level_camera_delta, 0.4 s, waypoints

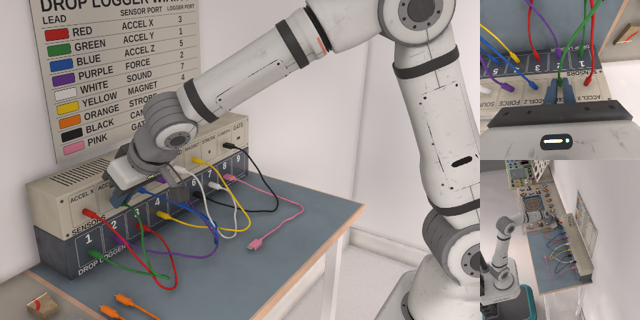R -216 388 739, -50 78 37, -59 0 -81, 11. Camera 1340, 0 39 92, 100 0 0

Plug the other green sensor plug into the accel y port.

R488500508500500500489
